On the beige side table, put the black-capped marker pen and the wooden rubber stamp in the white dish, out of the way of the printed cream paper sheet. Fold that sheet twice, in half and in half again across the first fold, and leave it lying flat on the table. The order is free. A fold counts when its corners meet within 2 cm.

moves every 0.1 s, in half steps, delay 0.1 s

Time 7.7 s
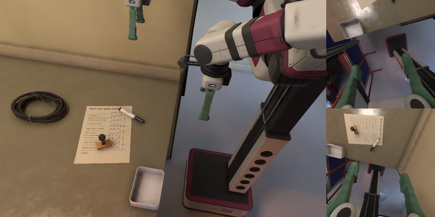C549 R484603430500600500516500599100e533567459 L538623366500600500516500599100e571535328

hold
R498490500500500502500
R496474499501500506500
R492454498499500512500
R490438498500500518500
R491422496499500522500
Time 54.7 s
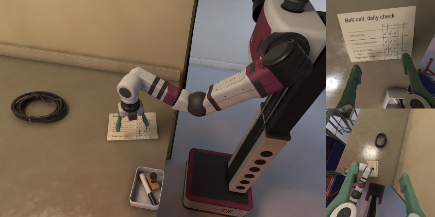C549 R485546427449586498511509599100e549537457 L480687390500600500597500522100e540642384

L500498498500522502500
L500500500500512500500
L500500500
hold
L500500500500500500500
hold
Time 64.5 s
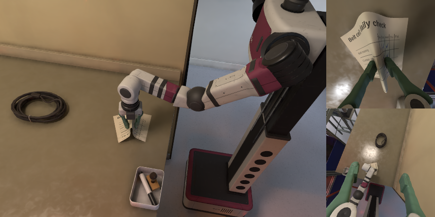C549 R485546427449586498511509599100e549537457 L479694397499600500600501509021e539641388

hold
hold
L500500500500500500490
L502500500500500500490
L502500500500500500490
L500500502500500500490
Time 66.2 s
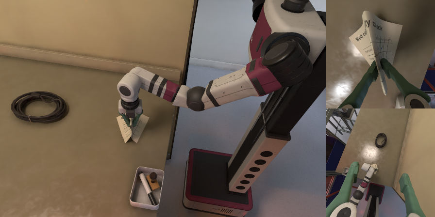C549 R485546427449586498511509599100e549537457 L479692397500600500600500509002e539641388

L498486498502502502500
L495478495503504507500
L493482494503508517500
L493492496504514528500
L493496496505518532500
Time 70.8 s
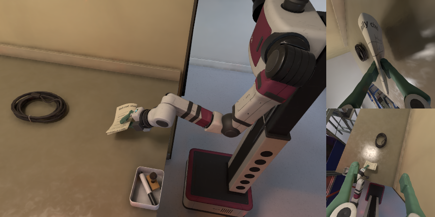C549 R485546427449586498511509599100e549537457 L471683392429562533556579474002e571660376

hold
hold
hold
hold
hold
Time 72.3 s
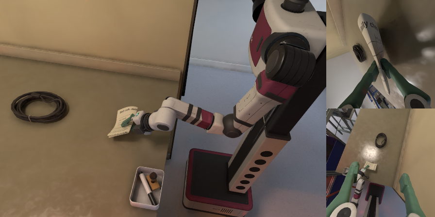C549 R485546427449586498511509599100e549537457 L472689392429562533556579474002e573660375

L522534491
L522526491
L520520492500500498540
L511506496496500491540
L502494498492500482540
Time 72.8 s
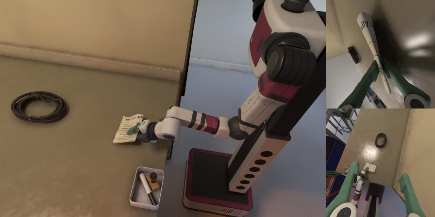C549 R485546427449586498511509599100e549537457 L478698389429562533556579474002e578661374

L502488498489500475540
L505488497486500468540
L507494497483500466540
L509498496483500466540
L511500496485500464536
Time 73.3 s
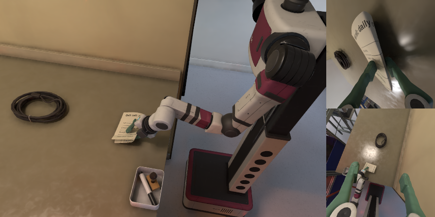C549 R485546427449586498511509599100e549537457 L479696388446581525573559466026e570659376

L511500494485500464500
L511500494484500468500
L511500494484500472500
L513498495485500474500
L515496495487500477500
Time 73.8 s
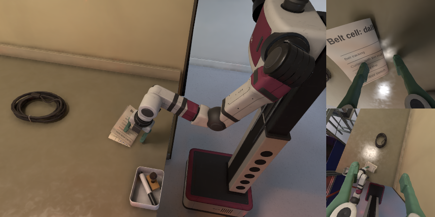C549 R485546427449586498511509599100e549537457 L482696387474596511587529460062e557654379

L518486494488500481500
L522470491490498488500
L533446489497498497500
L539432490501492506500
L528452496505472507500
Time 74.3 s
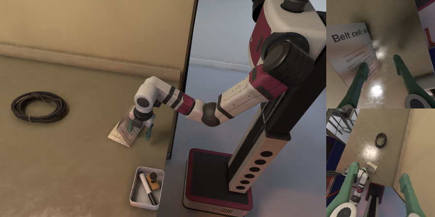C549 R485546427449586498511509599100e549537457 L488689385487599502590513459062e554653381

L512482501507452504500
L503496507512442503500
L499498506512438501500
L501498506512438501500
L502498509513440499500
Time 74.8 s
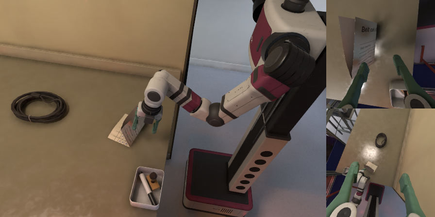C549 R485546427449586498511509599100e549537457 L492682385481598503598519502062e557654383

L502498509513440499500
L502500509513438499500
L502500511511438496500
L500500510511440494500
L500500508511444496500
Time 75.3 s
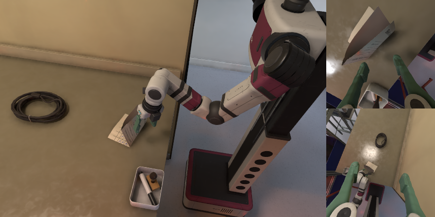C549 R485546427449586498511509599100e549537457 L493682387481598503580513558062e558654385

L500500508509448498500
L503500507509458498500
L501498504506468499500
L502500502504478499500
L502500502502488498500
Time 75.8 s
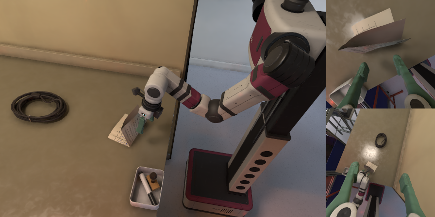C549 R485546427449586498511509599100e549537457 L493682389483598503547506588062e557653387

hold
hold
L489492506502498502500
L477486511
L466496515500498498500
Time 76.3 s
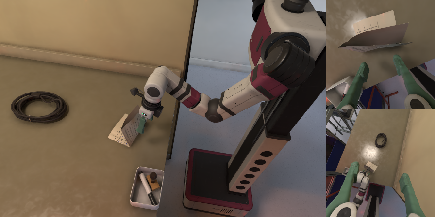C549 R485546427449586498511509599100e549537457 L492681390482598504541504591062e557653387

L459514518499500494500
L462530516498500489500
L471540512498500489500
L486544507498500489500
L500546502498500491500
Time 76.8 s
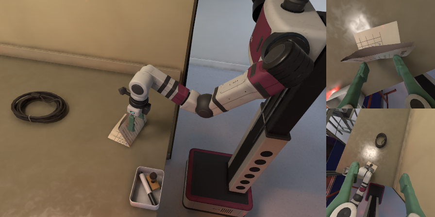C549 R485546427449586498511509599100e549537457 L483686394490599502541502591062e547647387

L507546497498500491500
L511542496498500491500
L509538496500500492500
L509536496
L505532497
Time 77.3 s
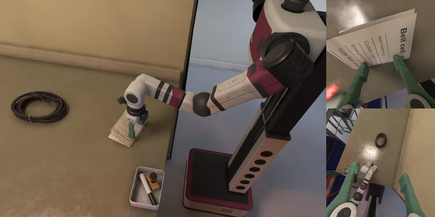C549 R485546427449586498511509599100e549537457 L484699394499600501541500591062e545646387

L502530498500500500500
L504524501
L502520498
L502504498
L504484499
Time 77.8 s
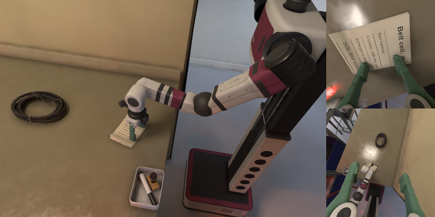C549 R486545427448586498511509599100e549537457 L484702393498600501541500591062e545646386

L507460497
L513444495
L517450496
L515462495
L507480497
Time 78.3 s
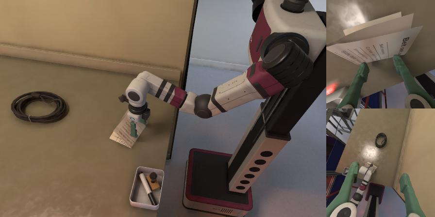C549 R485546427449586498511509599100e549537457 L487692392499600501541500591062e547647386

hold
hold
hold
hold
hold
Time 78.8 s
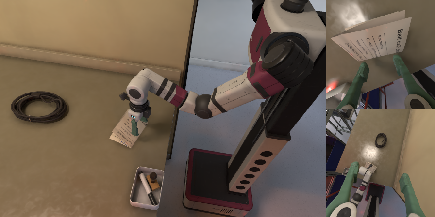C549 R484546427449586498511509599100e549537457 L487690392500600501541499591062e547647386

hold
hold
hold
hold
L491510484500502500500
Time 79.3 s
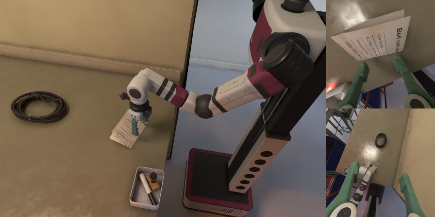C549 R485546427449586498511509599100e549537457 L487689392500600501541500591062e547647386

L482520468
L479528465500502500500
L480534469500502500500
L488538481500502500500
L497540495
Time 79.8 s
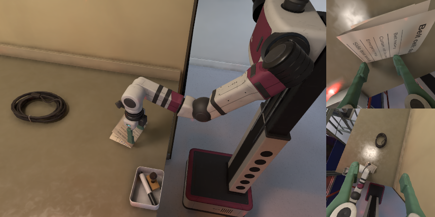C549 R485546426449586498511509599100e549537457 L483696385501600500542499591062e543646381

L502538502
L502532502
L504524501
L504520501
L502502500
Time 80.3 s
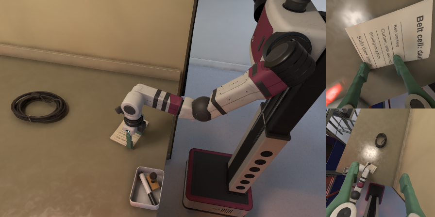C549 R487545427448586498511509599100e549537457 L482702384499600500543500590062e543645380

L503482503
L508470512
L516470522
L516498520
L510526510
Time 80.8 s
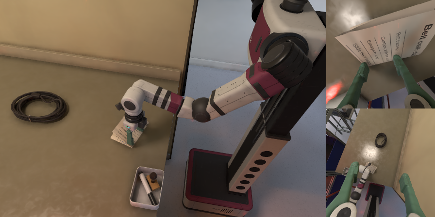C549 R484546427449586498511509599100e549537457 L484697387500600501543499590062e545647382

L503540505
L498538502
L498524500
L502520498
L500502498
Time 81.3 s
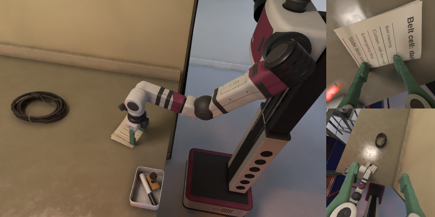C549 R486545427449586498511509599100e549537457 L485702388499600500543500590062e545647383

L502482502
L510470521
L523474536
L522498531
L512524519
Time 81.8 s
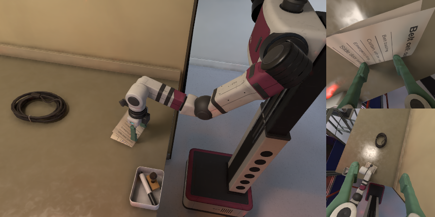C549 R484546426449586498511509599100e549537457 L487697392500600501543499590062e548648386

L504538509
L498538502500500500500
L498524498
L500522498
L500506498
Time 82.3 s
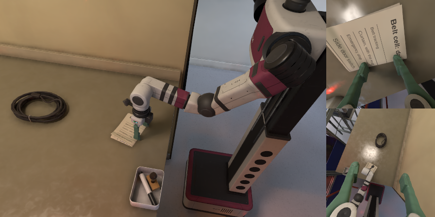C549 R486545427449586498511509599100e549537457 L489702395499600500543500590062e549648388

L502486498
L506474510
L514474519
L515498517
L508524510
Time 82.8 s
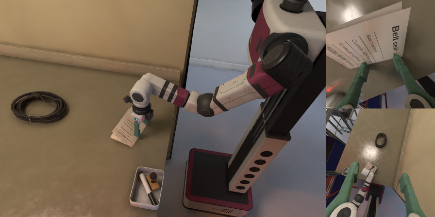C549 R484546426449586498511509599100e549537457 L490698397500600500543500590062e551649390

L502534502
L498532500
L498524498
L500522498
L500504498
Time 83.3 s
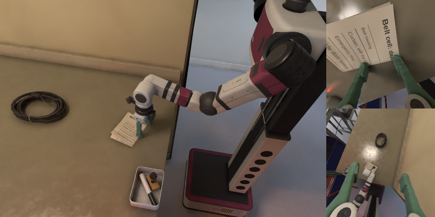C549 R486545427448586498511509599100e549537457 L491702398498600500543500590062e551649391

L500484498
L498456500
L500436500500500500504
L499436496500494500500
L495448493500486500500
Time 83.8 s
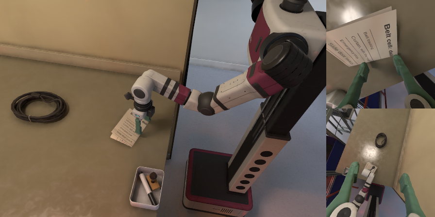C549 R484546427449586498511509599100e549537457 L490694398500600501543500590062e551649391

L491470492500470500500
L488488491500454500500
L486496489500444500500
L486496487500438498500
L486496487500434498500
